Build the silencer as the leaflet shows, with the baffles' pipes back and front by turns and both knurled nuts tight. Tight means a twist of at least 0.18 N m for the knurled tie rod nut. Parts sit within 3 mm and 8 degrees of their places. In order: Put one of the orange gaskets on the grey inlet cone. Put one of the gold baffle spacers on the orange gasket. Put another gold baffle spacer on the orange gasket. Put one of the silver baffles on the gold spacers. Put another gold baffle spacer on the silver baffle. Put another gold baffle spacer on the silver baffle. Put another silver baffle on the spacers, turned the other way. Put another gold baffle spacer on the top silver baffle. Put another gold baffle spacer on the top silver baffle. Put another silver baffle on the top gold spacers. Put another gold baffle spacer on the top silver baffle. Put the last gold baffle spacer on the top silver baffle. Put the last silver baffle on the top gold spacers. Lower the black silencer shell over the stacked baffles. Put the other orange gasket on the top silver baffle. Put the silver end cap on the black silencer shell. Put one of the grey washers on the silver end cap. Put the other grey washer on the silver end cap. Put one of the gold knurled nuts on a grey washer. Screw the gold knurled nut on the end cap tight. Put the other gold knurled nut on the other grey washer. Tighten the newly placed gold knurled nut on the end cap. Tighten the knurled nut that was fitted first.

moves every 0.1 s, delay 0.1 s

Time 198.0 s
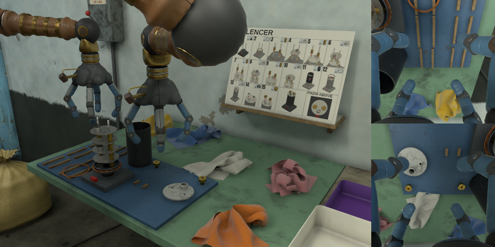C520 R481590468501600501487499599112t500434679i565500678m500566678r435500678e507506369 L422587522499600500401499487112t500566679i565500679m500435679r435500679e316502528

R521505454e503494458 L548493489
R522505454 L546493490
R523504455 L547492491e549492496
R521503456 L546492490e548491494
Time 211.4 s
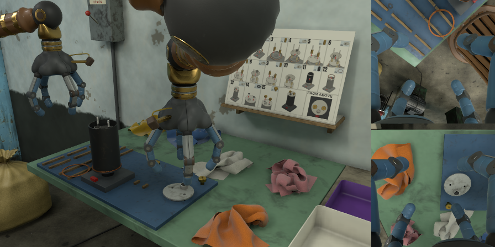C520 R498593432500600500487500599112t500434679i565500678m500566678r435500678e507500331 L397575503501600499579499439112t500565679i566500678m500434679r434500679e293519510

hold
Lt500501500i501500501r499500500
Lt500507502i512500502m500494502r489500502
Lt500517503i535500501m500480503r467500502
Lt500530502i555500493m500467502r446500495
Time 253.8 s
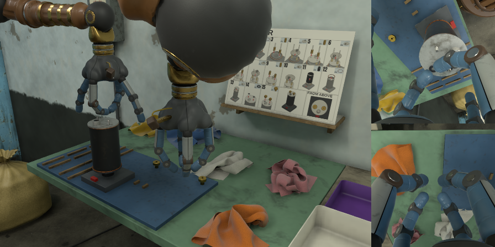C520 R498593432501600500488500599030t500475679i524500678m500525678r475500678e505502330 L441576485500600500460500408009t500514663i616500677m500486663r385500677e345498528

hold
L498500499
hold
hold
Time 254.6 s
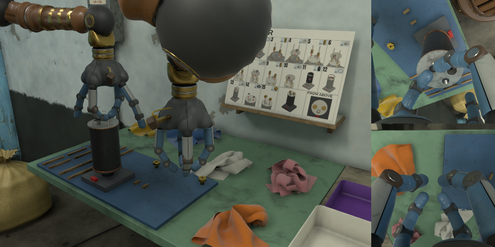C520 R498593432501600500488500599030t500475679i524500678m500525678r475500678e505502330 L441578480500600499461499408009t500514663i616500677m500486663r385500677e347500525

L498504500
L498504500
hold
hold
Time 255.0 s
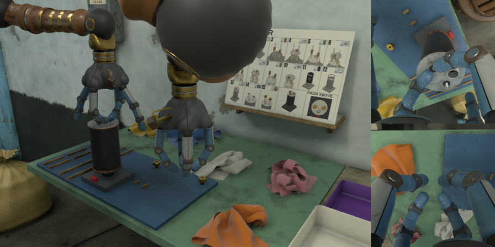C520 R498593432501600500488500599030t500475679i524500678m500525678r475500678e505502330 L441580480500600499461499408009t500514663i616500677m500486663r385500677e347501525

hold
L499502499
L499504499
L498503499
hold
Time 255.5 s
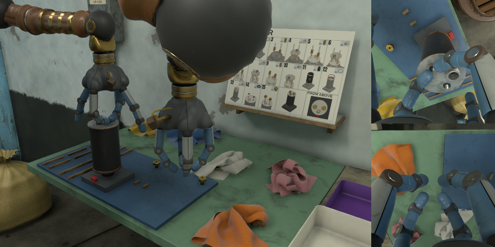C520 R498593432501600500488500599030t500475679i524500678m500525678r475500678e505502330 L442582480500600499461499408009t500514663i616500677m500486663r385500677e347502525

hold
hold
Rt500499500i501500500m500501500r499500500 Lt500497498m500504498
Lt500501500m500501500
Lm500499500
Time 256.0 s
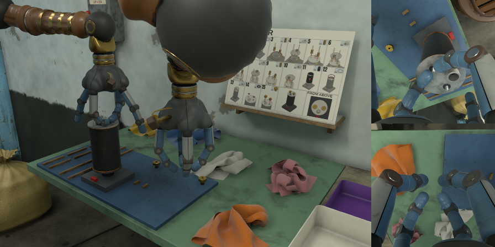C520 R498593432501600500488500599031t500475679i525500678m500525678r475500678e505502330 L442582480500600499461499408009t500514663i616500677m500486663r385500677e347502524

Lt500502500m500498500
Lt500503500m500497500
Lt500506500i511500494m500494500r489500495
Lt500506500i517500491m500494500r483500491
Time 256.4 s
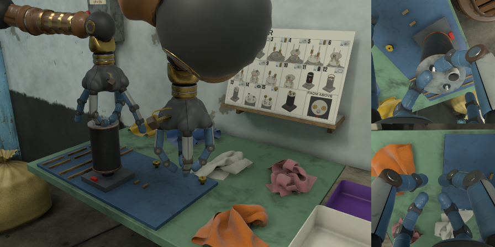C520 R498593432501600500488500599032t500474679i525500678m500525678r475500679e505502330 L442582480500600499461499408014t500517663i616500677m500484663r384500676e347502524

Li517500490r479500488
Li516500489r481500487
Li512500490
L499491500i511500491r492500493e503494503
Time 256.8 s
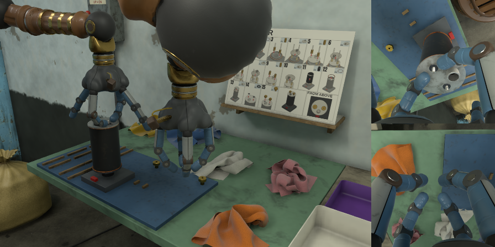C520 R498593432501600500488500599032t500474679i525500678m500525678r475500679e505502330 L442582480500600499461499408024t500522663i636500665m500479663r361500663e347502524

L499475500e505488506
L494464503500504500500i504500497r497500498e500482511
L485461510500513500500e491476517
R495500507500495500500 L474471519500518500500i501500499e478476519
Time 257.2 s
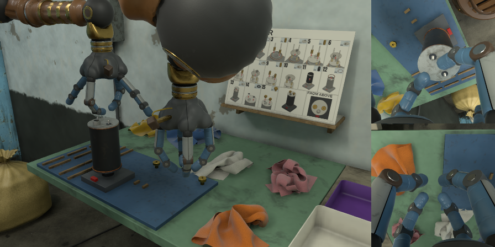C520 R498593432501600500488500599032t500474679i525500678m500525678r475500679e505502330 L440571481500600499456499410024t500522663i645500658m500478663r354500658e347497527

R491503521500487500500 L464491526500517501500e464483517
R487506535500480500500 L457507530500516501500e456489513
R485508544500475500500 L456512533499515501500e453490510
R484510547500472499500 L457513533499515500500e453488508
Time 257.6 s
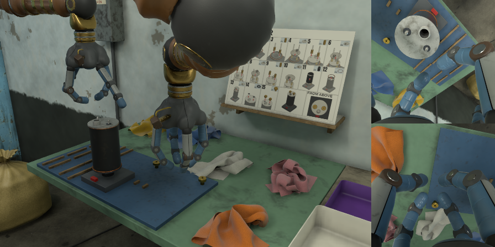C520 R496595440500600500471500596032t500474679i525500678m500525678r475500679e508502339 L427567490500600500437500423024t500522663i646500657m500478663r354500658e332489535

R485512546500470499500 L458513531500515500500e456486506
R485511546501470500500 L458514529500515501500e458486504
R485508545501471500500 L458515529500514501500e459486502
R484508546501471500500 L458515529500514500500e459486500
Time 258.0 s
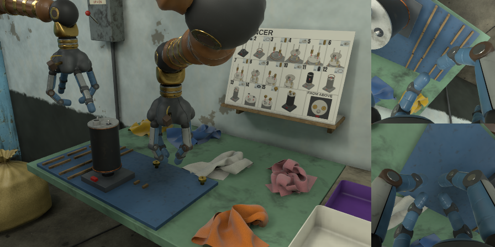C520 R488601463500600500429501570032t500474679i525500678m500525678r475500679e511500364 L407575506500600499419499442024t500522663i646500657m500478663r354500658e311484537

R483509547501471500500 L457514530501514500500e461484499
R482510547501471500500 L457513531501514500500e464483498
R483511548501471500500 L459513531500515500500e467483497
R484512548501471500500 L459512530500515501500e470484496
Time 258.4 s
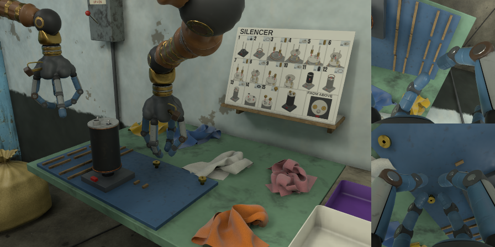C520 R481605484500600499405500532032t500474679i525500678m500525678r475500679e509497388 L388581519500600500408500461024t500522663i646500657m500478663r354500658e293476537

R484511546502472500500 L459512529500514501500e473483496
R486512538502476500500 L466517522500513500500e479489496
R491514526501483499500 L478523514500512500500
R497513513501490499500 L489520506501509500500
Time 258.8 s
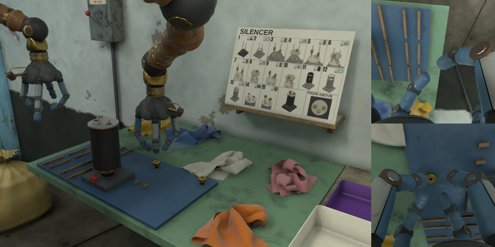C520 R474611503500600499400500494032t500474679i525500678m500525678r475500679e500496410 L372589531500600499402500482024t500522663i646500657m500478663r354500658e280470534

R501506503 L497509501501504500500
hold
hold
hold
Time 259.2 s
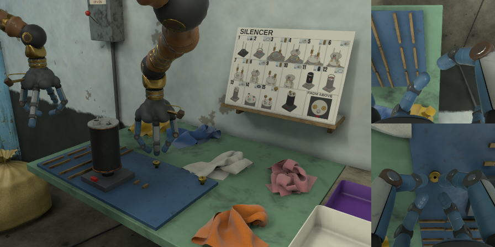C520 R474614506500600500401500488032t500474679i525500678m500525678r475500679e496497415 L370593532500600500401500488024t500522663i646500657m500478663r354500658e279471534

hold
hold
L501499499
L502499498
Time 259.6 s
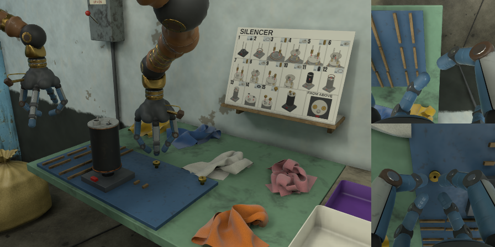C520 R474614506500600500401500488032t500474679i525500678m500525678r475500679e496497415 L370593532500600500401500488024t500522663i646500657m500478663r354500658e279471534

hold
hold
hold
R499510497
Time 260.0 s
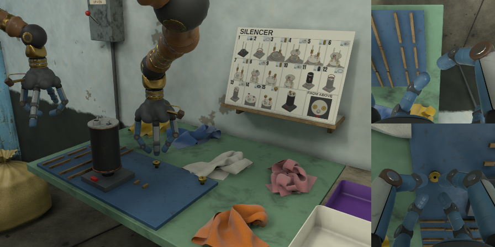C520 R474614506500600500401500488032t500474679i525500678m500525678r475500679e496497414 L371593532500600500401500487024t500522663i646500657m500478663r354500658e279471534

R499521495
R499523495
R501517497501500500500
R501513497e492505505
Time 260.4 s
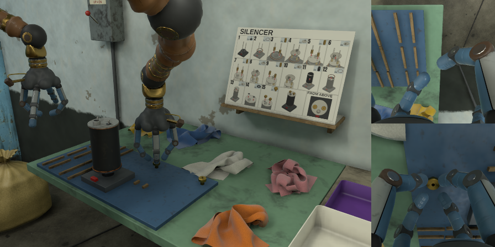C520 R474622505500600500401500488032t500474679i525500678m500525678r475500679e493501415 L371593532500600500401500487024t500522663i646500657m500478663r354500658e279471534

R501510498
R501505499
hold
hold
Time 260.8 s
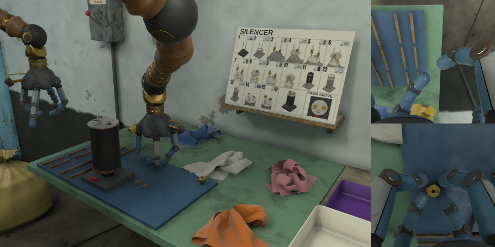C520 R474626504500600501401500488032t500474679i525500678m500525678r475500679e491502415 L371593532500600500401500488024t500522663i646500657m500478663r354500658e279471534

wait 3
R500499498
hold
R501499498
hold
hold
Rt500503500i499500500m500498500r502500500
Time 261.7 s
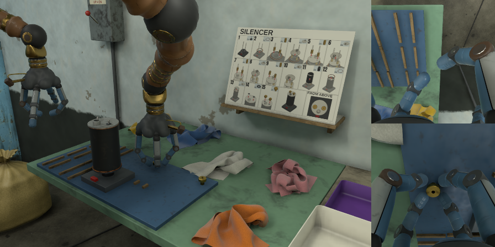C520 R474626504500600501401500488032t500474679i525500678m500525678r475500679e492502415 L371593532500600500401500487024t500522663i646500657m500478663r354500658e279471534

Rt500505500i496500500m500496500r504500500
hold
Rt500505500m500496500r505500500
Rt500505500i496500500m500501500r500501500
Rt500505500
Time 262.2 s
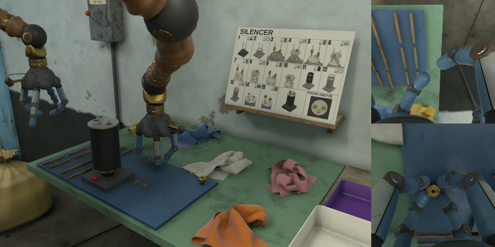C520 R474626504500600501401500488024t500479679i522500678m501523679r477499679e492502415 L371593532500600500401500487024t500522663i646500657m500478663r354500658e279471534

R500497498t500499500i496500501
R499486498500499500500t500502499i499500500m499498499r503500499
R500473499500496500500t500505497i494500496m499491496r508500496
R500460500500483500500t500510495i489500493m500486494r514500494
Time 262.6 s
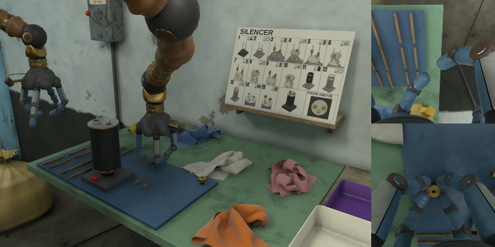C520 R474624504500600501401500487025t500481679i520500680m500525679r477500679e493501414 L371593532500600500401500488024t500522663i646500657m500478663r354500658e279471534

R499452499500469500500t500511494i486500492m500484492r516500492e520469503
R497447497500460500500t500510495i488500493e522462503
R495445494499457501500e520461502
R491448491499455501500e517464502
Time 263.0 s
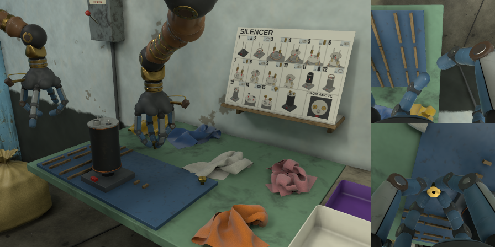C520 R474607504501600502410501457020t500483678i518500678m501523678r479500679e502489413 L371593532500600500401500488024t500522663i646500657m500478663r354500658e279471534

R486452488499454501500e515464501
R479458483499454500500e512467501
R475463479499454500500e510470500
R468470474499455501500e507475501
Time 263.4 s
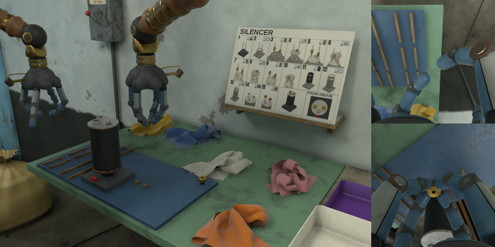C520 R468583500500600501465501406020t500483678i518500677m501523678r479500679e510472412 L371593532500600500401500487024t500522663i646500657m500478663r354500658e279471534

R463475470499457501500e505477502
R459480468499458500500i489501494m498485492e502480505
R459485469499461500500e499485508
R467493474499469501500e497490509
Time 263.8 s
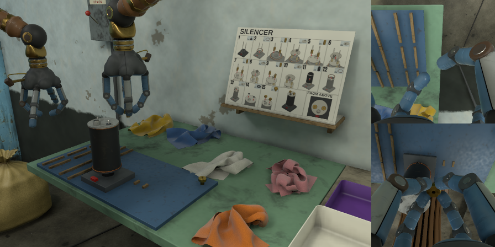C520 R455573489500600501523501403020t500483678i518500677m501523678r479500679e513461412 L371593532500600500401500487024t500522663i646500657m500478663r354500658e279471534

R478501482499478501500
R489503491499488501500
hold
Ri490501495
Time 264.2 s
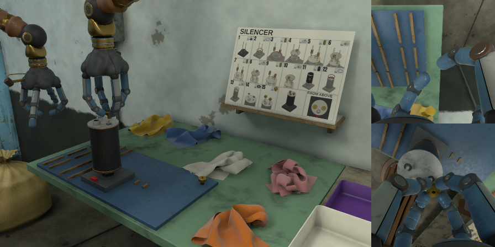C520 R442571480500600500561500421020t500483678i518500677m501523678r479500679e512459415 L371593532500600500401500488024t500522663i646500657m500478663r354500658e279471534

R500499498
hold
hold
R498500501
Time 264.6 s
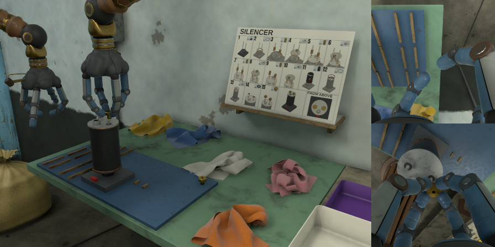C520 R442571480499600500561500421020t500483678i518500678m501523678r479500679e512459415 L371593532500600500401500488024t500522663i646500657m500478663r354500658e279471534

R496501503
R497501502
R499502499
R500503498
